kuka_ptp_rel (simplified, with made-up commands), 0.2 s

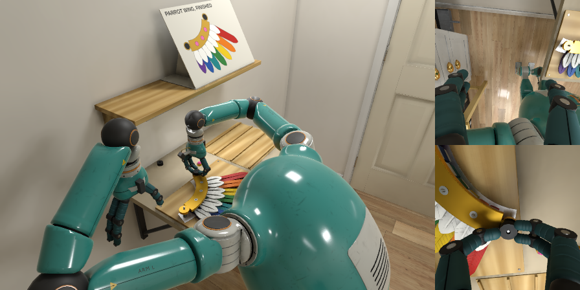R joints 110 64 -61 118 -84 97 -94, 454 -122 47, 1 2 -100, 99 -11 1, 19, tips 0 -19 129, 12 18 131, -12 17 130. L joints 111 102 -26 129 -44 116 -18, 299 289 235, 0 0 -100, 0 -100 0, 126, tips 0 75 145, 12 -74 147, -12 -74 147. Torso joints 309. Base. Camera -172 605 774, 50 -69 -53, -82 -58 -2

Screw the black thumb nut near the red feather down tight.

R: PTP_REL {A1 0.53, A2 0.38, A3 -1.23, A4 0.15, A5 0.12, A6 -0.92, A7 22.43}
R: GRIP(4.2)
L: PTP_REL {A1 -0.38, A2 0.23, A3 -0.10, A4 0.29, A5 -0.16, A6 -0.40, A7 -0.22}
SET_torso({t1 2.0})
